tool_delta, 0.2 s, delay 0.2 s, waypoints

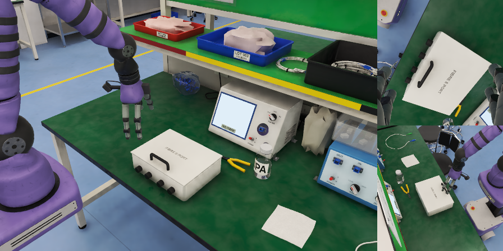R -156 522 842, 9 99 12, 15 -13 98, 126, tips 18 -74 147, 18 74 147, -18 74 147, -18 -74 147. Camera 1504, 0 54 84, 100 0 0

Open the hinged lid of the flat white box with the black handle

R449487490485495550500t500500500i500500500m500500500r500500500
